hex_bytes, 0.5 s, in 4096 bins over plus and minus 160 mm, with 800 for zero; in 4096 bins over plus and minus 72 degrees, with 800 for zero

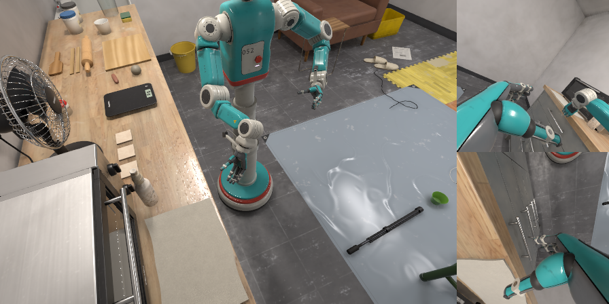R -44 640 434, -66 24 -72, 24 97 10, 63, tips 10 -8 81, 14 69 82, 3 70 83, -8 70 80, -19 69 68. L 256 581 721, -86 -4 -51, -51 2 86, 63, tips 10 8 81, 14 -69 82, 3 -70 83, -8 -70 80, -19 -69 68. Camera 1588, -4 77 63, 100 6 0

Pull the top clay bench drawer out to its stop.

841A108818008008000008008008008008008008008008008008008008008008005C980A7E9800800800000800800800800800800800800800800800800800800800
